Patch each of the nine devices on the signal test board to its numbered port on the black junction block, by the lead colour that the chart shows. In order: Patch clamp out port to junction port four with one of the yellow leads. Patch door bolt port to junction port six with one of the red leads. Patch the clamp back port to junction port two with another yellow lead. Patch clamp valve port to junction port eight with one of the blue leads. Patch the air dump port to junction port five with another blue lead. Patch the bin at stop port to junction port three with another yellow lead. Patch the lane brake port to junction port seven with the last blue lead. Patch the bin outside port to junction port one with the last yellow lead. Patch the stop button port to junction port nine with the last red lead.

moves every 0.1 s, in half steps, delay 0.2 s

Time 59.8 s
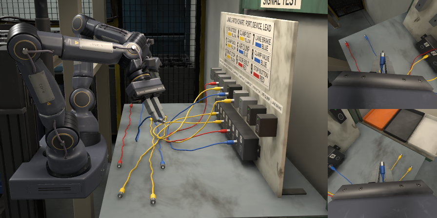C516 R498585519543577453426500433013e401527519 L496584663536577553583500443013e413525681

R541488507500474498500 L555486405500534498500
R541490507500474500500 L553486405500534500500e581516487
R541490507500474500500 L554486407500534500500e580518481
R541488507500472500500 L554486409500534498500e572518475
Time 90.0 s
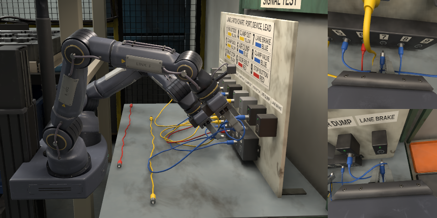C516 R554585499564577502503500400013e441530519 L552618570564577502503501400013e483560640

hold
hold
R497498503 L499498504
R497498505
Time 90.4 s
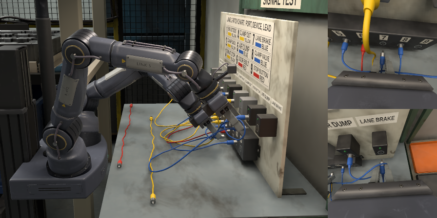C516 R554585499564577502503500400013e441530519 L552618570564577502503500400013e483560640

hold
L497498503
hold
L499498502
hold
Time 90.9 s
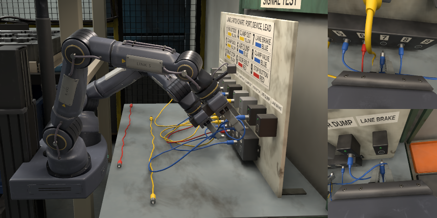C516 R554585500564577502503500400013e441530519 L552618571564577502503500400013e483559640

R509496502 L509500502
R525496502 L527500502
R536498504 L535500502
R532498503 L532498503
R523498503 L523496503
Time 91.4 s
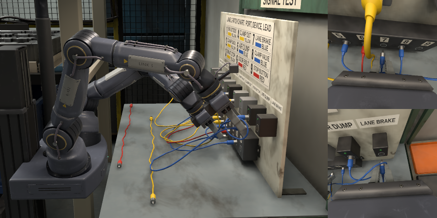C516 R556585500564577502503500400013e443531519 L555618571564577502503500400013e483561639

R519496504 L521498503
R521496503 L523498503
R523498503499500496500 L525498502
R523498503 L523498503
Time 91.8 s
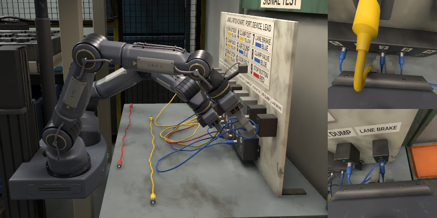C516 R561585500563578502503500400013e449534519 L559618571563578503504501400013e484563637

hold
R511498502 L513498501e504506507
R500498502 L502500501
R494498501 L497500503
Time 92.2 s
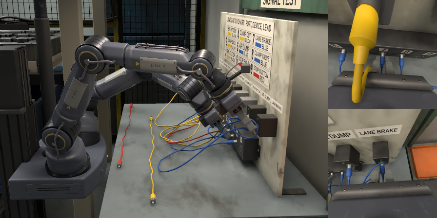C516 R563585500563578502503500400013e451535520 L560618571562578503503501400013e485564636

hold
L499498502
hold
hold
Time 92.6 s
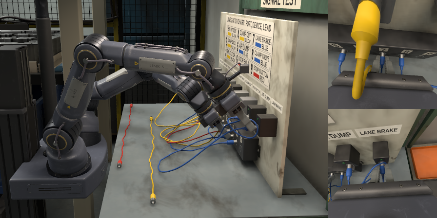C516 R563585500564577502503500400013e449534519 L560618571564577502503500400013e485564638

hold
R497496503
R494496501
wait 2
R504496501
R511496502
R507496502
